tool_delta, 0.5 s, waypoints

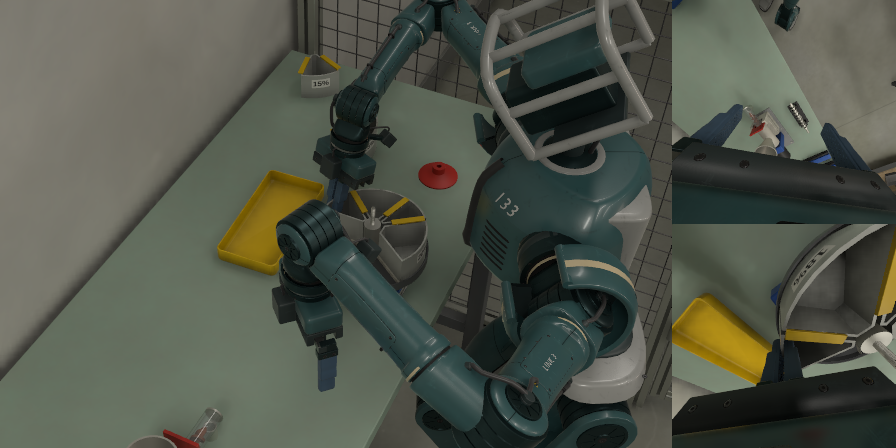R 9 1296 1352, -18 97 -17, 68 0 -73, 3. L -23 1043 825, 0 100 0, 34 0 -94, 110. Base. Camera 1390, 1 71 71, 100 -1 0

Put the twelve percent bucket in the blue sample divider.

R501501501500501500518 L500500500
